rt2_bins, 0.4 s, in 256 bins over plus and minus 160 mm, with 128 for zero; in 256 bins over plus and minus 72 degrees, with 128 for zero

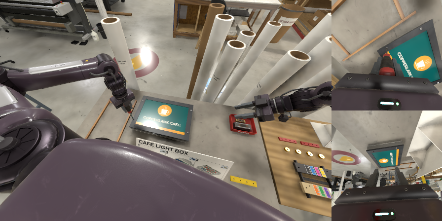R 517 -185 1175, -6 70 -71, -100 -8 1, 47. L 366 376 1085, -1 0 -100, 90 -44 -1, 29. Base. Head 23 57. Camera 119 28 1633, 50 21 -84, 39 -92 0

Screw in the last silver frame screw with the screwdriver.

0 128 128 128 128 128 128 147 127 127 128 128 129 48 254 128 128 128 128 128
